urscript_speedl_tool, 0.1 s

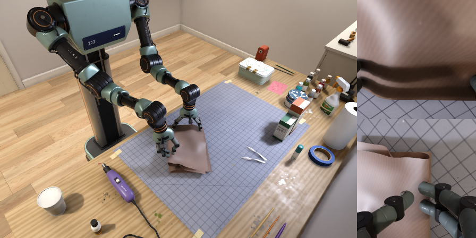R -7 828 640, 26 96 -6, -96 26 -10, 5, tips 0 -12 146, 12 10 147, -12 11 147. L 80 898 861, 0 100 0, -100 0 -6, 126, tips 0 73 146, 12 -72 147, -12 -72 146. Camera 916, 3 70 72, 100 -4 0

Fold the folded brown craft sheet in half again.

speedl(in_tool([-0.008, -0.026, 0.074, -0.20, 0.11, 0.08]), a=5) # right
rq_move(246) # right
set_thumb([0.000, 0.000, 0.000]) # right
set_index([0.000, 0.000, 0.000]) # right
set_middle([0.000, 0.000, 0.000]) # right
speedl(in_tool([0.000, 0.000, 0.000, 0.00, 0.00, 0.00]), a=5) # left
rq_move(3) # left
set_thumb([0.000, 0.000, 0.000]) # left
set_index([0.000, 0.000, 0.000]) # left
set_middle([0.000, 0.000, 0.000]) # left
